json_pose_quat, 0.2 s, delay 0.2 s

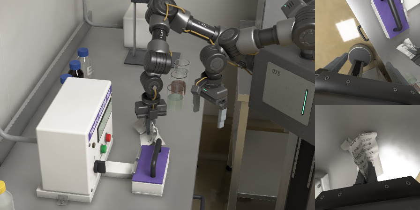R 493 -326 33, 1 0 -100, -92 39 0, 7. L 453 -62 219, 0 0 -100, 0 -100 0, 110. Camera 1494 998 1135, -53 -68 -51, -80 60 3
{"right": {"position": [0.493, -0.326, 0.033], "rotation": [0.003, -0.552, 0.834, -0.001], "gripper": 0.007}, "left": {"position": [0.453, -0.062, 0.219], "rotation": [0.001, -1.000, 0.000, 0.000], "gripper": 0.110}}

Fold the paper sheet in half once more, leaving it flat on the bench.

{"right": {"position": [0.493, -0.325, 0.036], "gripper": 0.002}}
